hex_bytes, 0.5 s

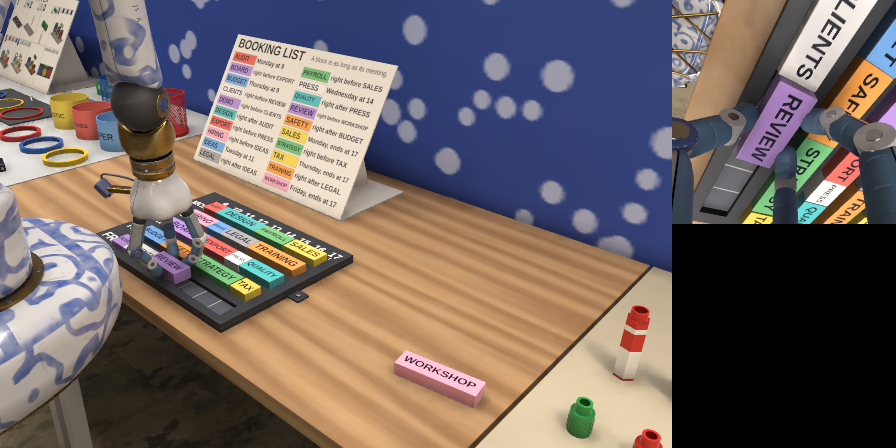R -244 476 844, 4 99 10, 69 -11 72, 32, tips 0 -29 147, 18 12 147, -18 12 146. Base. Camera 514, 0 44 90, 100 -1 0

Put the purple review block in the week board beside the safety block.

8017F481F800800800E05800800800800800800800800800800800800
